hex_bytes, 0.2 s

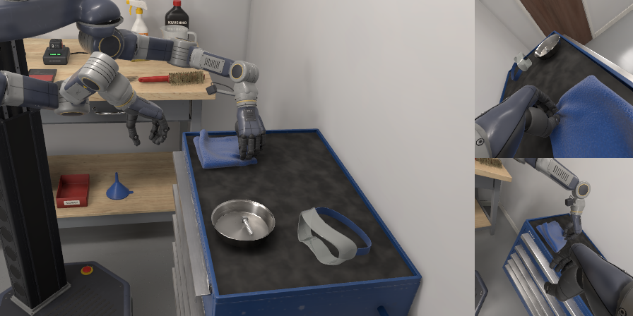R -189 612 1044, 0 100 0, 81 0 59, 29, tips 15 25 125, 21 68 125, 4 69 125, -12 69 121, -27 70 109. L 73 716 1172, 0 100 0, -24 0 97, 0, tips 16 -44 122, 19 -59 125, 4 -58 125, -13 -53 122, -28 -54 109. Camera 740, 4 53 85, 100 -8 0

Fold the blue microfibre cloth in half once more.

7FF804801800800800B3C8008008008008008008008008008008008008008008007FB8047A3800800800FFF80080080080080080080280E7F6800812801800800800
